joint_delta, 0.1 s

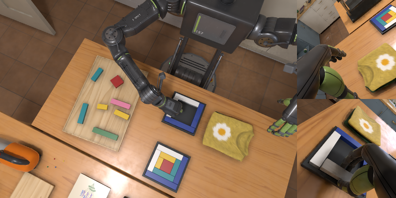R joints 82 33 -89 93 112 -57 -40, 442 -19 32, -7 5 -100, -5 100 5, 21, tips 14 25 124, 24 61 125, 6 60 125, -11 43 56, -22 42 51. L joints 4 114 27 119 105 -74 39, 384 329 291, 0 0 -100, -100 0 0, 96, tips 15 12 123, 21 -106 124, 4 -106 125, -13 -107 122, -28 -104 102. Torso joints 370. Base. Camera 692 -32 1014, -24 -12 -96, -41 91 -1

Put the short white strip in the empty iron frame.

R499501499501498502502485t500512497i498494498m500493497r500500500l501499501
